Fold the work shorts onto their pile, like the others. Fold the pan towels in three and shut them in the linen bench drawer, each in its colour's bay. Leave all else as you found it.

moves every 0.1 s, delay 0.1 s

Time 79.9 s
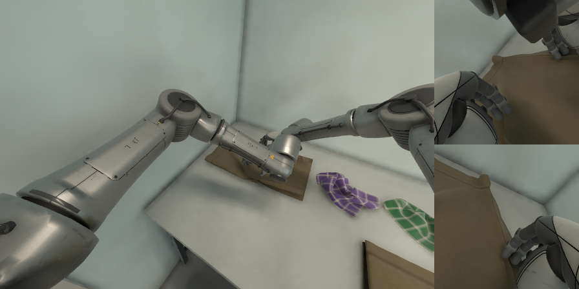C540 R570643407499600500447499585064t512511634i525591636m506591635r489592632e602539319 L547635372499600500553501415063t512489634i525409636m507409636r489409632e478550338 E509540

R499501498500500499500
R499501498
R499502498
R499503498
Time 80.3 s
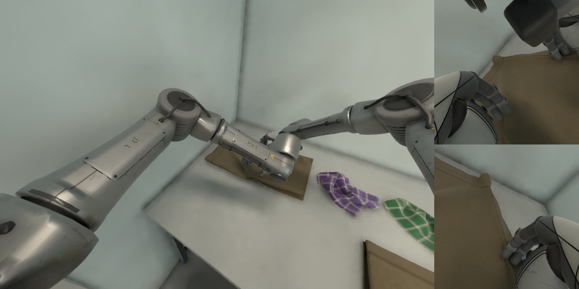C540 R570643407499600501447499585064t512511634i525591636m506591635r489592632e600537319 L547634372499600500553501415063t512489634i525409636m507409636r489409632e478550338 E509540

R499503498
R499503497501499500500
R499503497
R499503497
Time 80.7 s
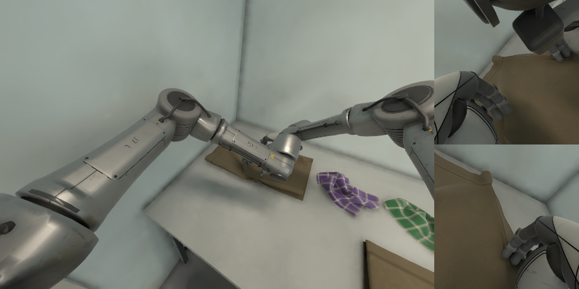C540 R570645407499600501446499584064t512511634i525591636m506591635r489592632e600539319 L547634372499600500553501415063t512489634i525409636m507409636r489409632e478550338 E509540

R498502498e496506502
R498502498
R498498498e504508499
hold
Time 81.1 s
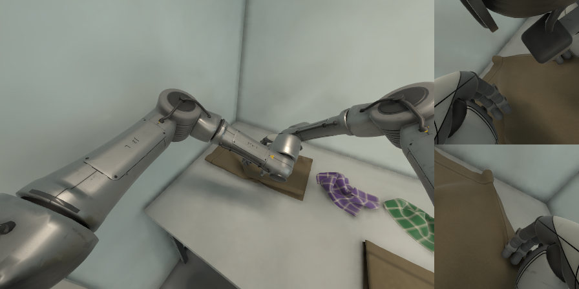C540 R570647407499600501446498584064t512511634i525591636m506591635r489591632e600540320 L547634372499600501553501415063t512489634i525409636m507409636r489409632e478550338 E509540

hold
Rt500499499
hold
hold
R499499499
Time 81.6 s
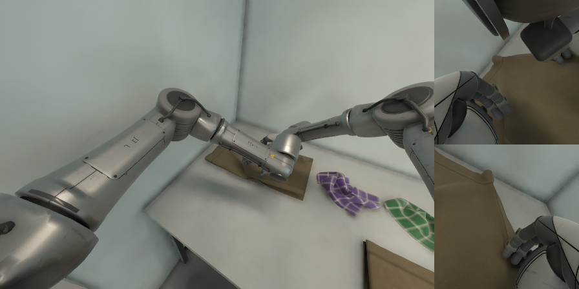C540 R570645407499600501446499584065t512510633i525591636m506591635r489591632e601539320 L547634372499600500553501415063t512489634i525409636m507409636r489409632e478550338 E509540

R499499501t500500501
R500500502
R501499502
R502499503t500501500
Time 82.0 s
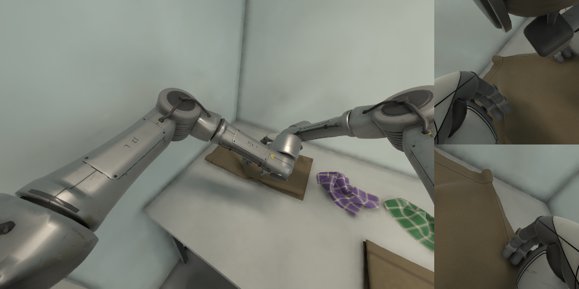C540 R571646408499600501446499584065t512510634i525591636m506591635r489591632e602541319 L547634372499600501553501415063t512489634i525409636m507409636r489409632e478550338 E509540

R501499503t500499500
R501499502t500504500i500498500m500498500r500496500
R502499502t500509500i499495500m500497500r500494500
R501499502t500509500
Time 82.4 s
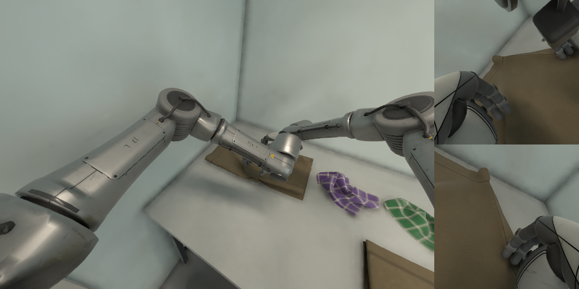C540 R572646410499600501446499584060t512513634i525589636m506590635r489588632e603544319 L547634372499600500553501415063t512489634i525409636m507409636r489409632e478550338 E509540

R501499503t500505500m500497500r500495500
R501499503i500497500m500496500r500495500
R501499503r500495500
R501499502m500497500r500496500
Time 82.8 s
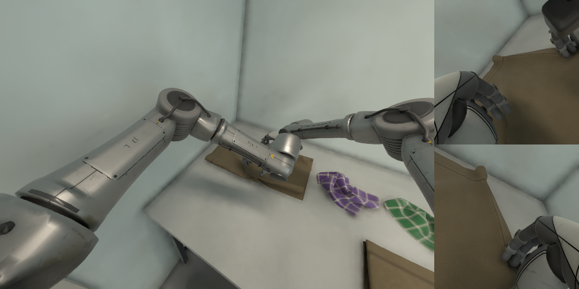C540 R573646411499600501446499584052t513517634i524585636m507586635r489583632e604546319 L547634372499600500553501415063t512489634i525409636m507409636r489409632e478550338 E509540

R501499502i500498500m500498500r500497500
R501499503m500498500
R501499503t500501500r500498500
R501499502i500499500m500498500
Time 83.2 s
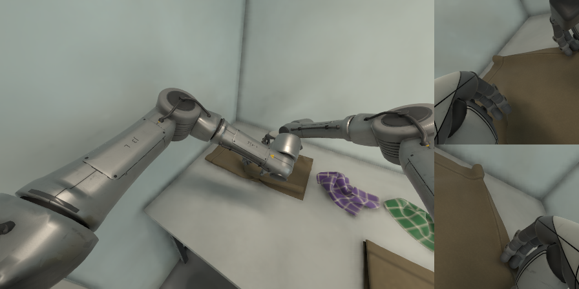C540 R574646413499600501446499584050t513517634i525583636m507584635r489579632e604549319 L547634372499600501553501415063t512489634i525409636m507409636r489409632e478550338 E509540

Rr500498500
Rt500501500i500499500
hold
Rt500502500i500499500m500499500r500499500
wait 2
R498497498i500499500m500499500r500499500
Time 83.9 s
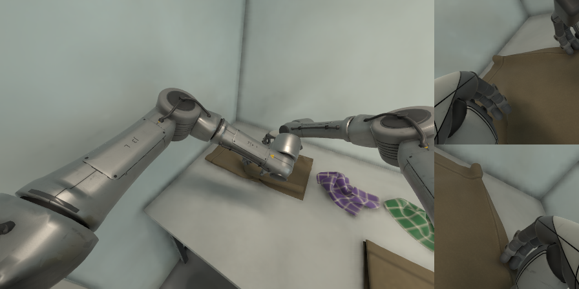C540 R574646414499600501446499584047t513518634i525582636m507582635r489576632e604550319 L547634372499600500553501415063t512489634i525409636m507409636r489409632e478550338 E509540

R498496497
R498494496
R497492495t500502500i500499500m500499500r500499500
R495493494
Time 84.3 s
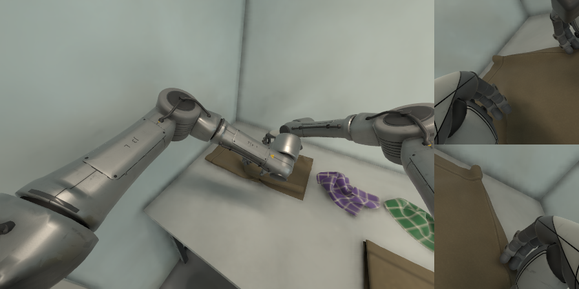C540 R574644413499600501446499584045t513520634i525581636m507581635r489575632e605547318 L547634372499600500553501415063t512489634i525409636m507409636r489409632e478550338 E509540

R494495493t500498500i500503500m500503500r500509500
R493498492t499494499i500507499m500507500r500512500
R493499491t499491499i500510499m500510500r500515500
R493499490t499493500i500507500
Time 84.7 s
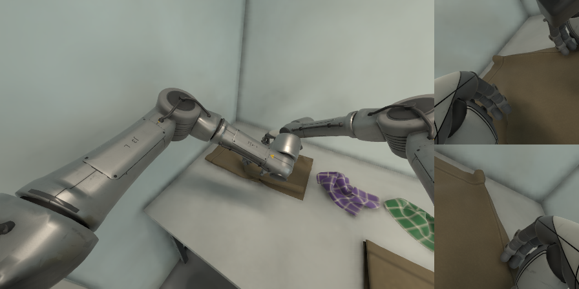C540 R572643411499600501446498584053t513517634i525585635m507585635r489585632e604544318 L547634372499600500553501415063t512489634i525409636m507409636r489409632e478550338 E509540

R494499490
R494500493
R495503494
R496503496
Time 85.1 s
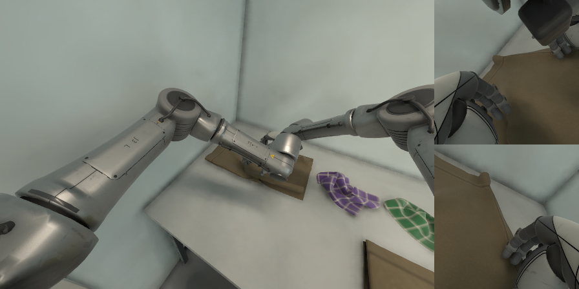C540 R570644408499600501446498584064t512511634i525591635m507591635r489591632e603540319 L547634372499600500553501415063t512489634i525409636m507409636r489409632e478550338 E509540

R497502497
hold
hold
R498499498
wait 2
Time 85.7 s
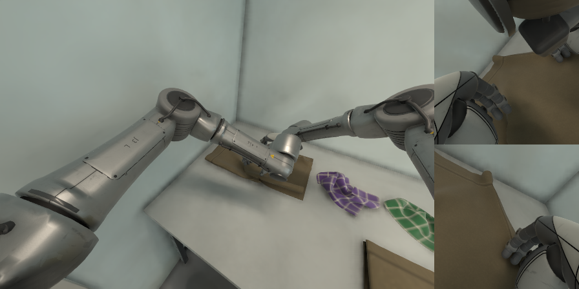C540 R570645407499600501446499584064t512511634i525591635m507591635r489591632e602540319 L547634372499600500553501415063t512489634i525409636m507409636r489409632e478550338 E509540

hold
hold
R498498497
hold
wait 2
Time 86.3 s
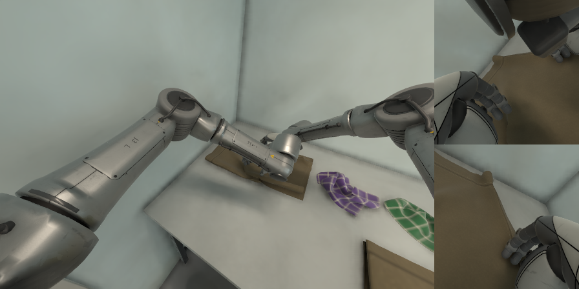C540 R570645407499600501446499584064t512511634i525591635m507591635r489591632e601539319 L547634372499600500553501415063t512489634i525409636m507409636r489409632e478550338 E509540

hold
R498500499
hold
R498500498
hold
R499500498
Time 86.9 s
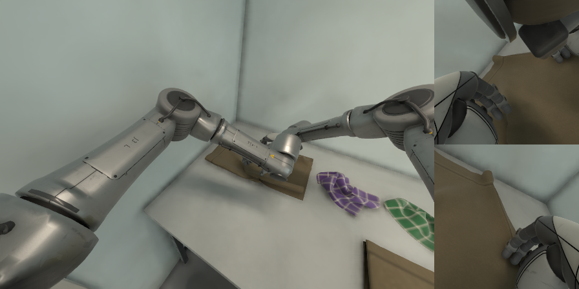C540 R570645407499600501446499584064t512511634i525591635m507591635r489591632e601540319 L547634372499600500553501415063t512489634i525409636m507409636r489409632e478550338 E509540

hold
R499500498
R498500498e496504502
hold
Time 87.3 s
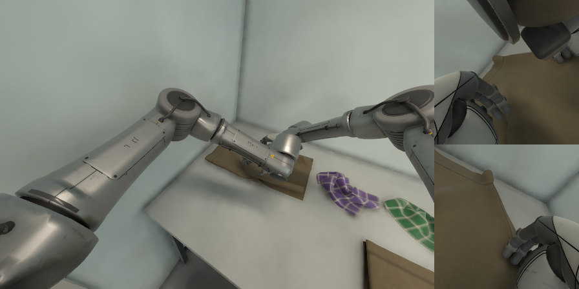C540 R570646407499600501446499584064t512511634i525591635m507591635r489591632e601541319 L547634372499600500553501415063t512489634i525409636m507409636r489409632e478550338 E509540

hold
Rt500499499
hold
R499499499
R499499500
R500499501m500501500
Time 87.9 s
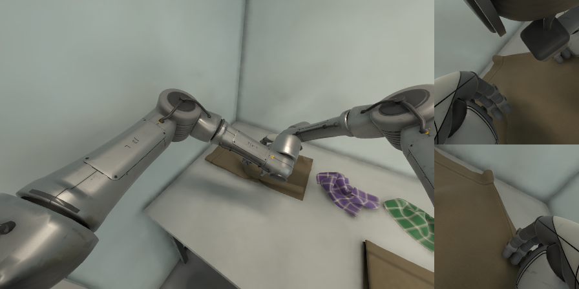C540 R570646407499600501446499584064t512510633i525591635m507591635r489591632e600541320 L547634372499600500553501415063t512489634i525409636m507409636r489409632e478550338 E509540

R501499502
R501500502500501500500t500500501i500501500
R501500501
R501499501t500501501
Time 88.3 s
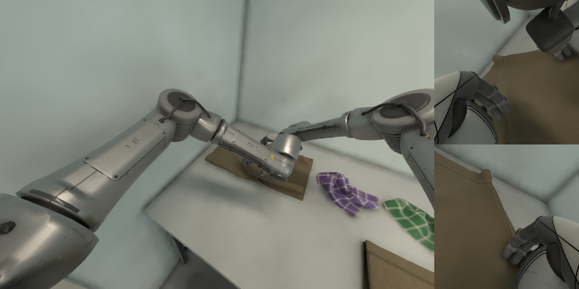C540 R571646409499600501447499584065t512510633i525591635m507591635r489591632e601543320 L547634372499600501553501415063t512489634i525409636m507409636r489409632e478550338 E509540

R501499501
R501500502m499500501
R501500502
R501499502t500502500
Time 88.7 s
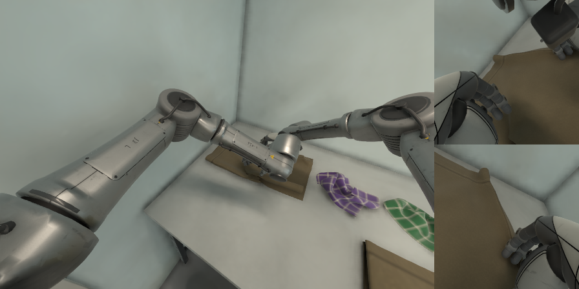C540 R571646410499600501447499585065t512510634i525591635m507591635r489591632e602544319 L547634372499600501553501415063t512489634i525409636m507409636r489409632e478550338 E509540

R501500501
R501500501
R501499502t500502499
R501499502
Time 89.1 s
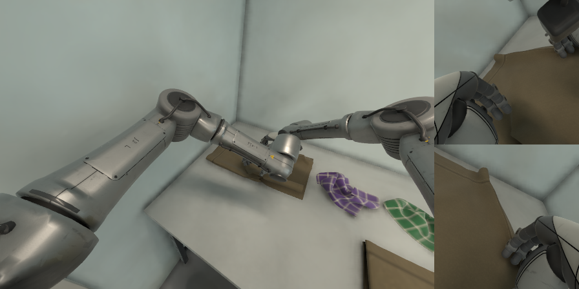C540 R572646411499600501447499585065t512510634i525591635m506591636r489591632e603546319 L547634372499600501553501415063t512489634i525409636m507409636r489409632e478550339 E509540

R501500502m500501500
R501499501
R501499501i500499500
R501499501t500500501
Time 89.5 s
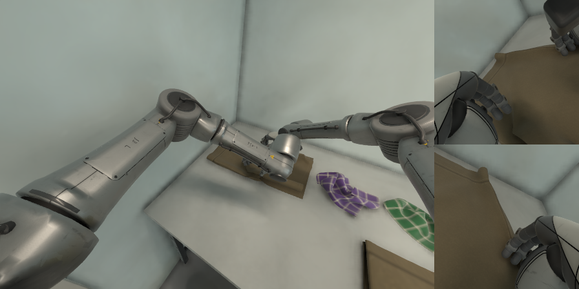C540 R573646412499600501447499585064t512512633i525591635m506591636r489591632e603548319 L547634372499600500553501415063t512489634i525409636m507409636r489409632e478550338 E509540

hold
R499499499t500499500m500500499
hold
hold
hold
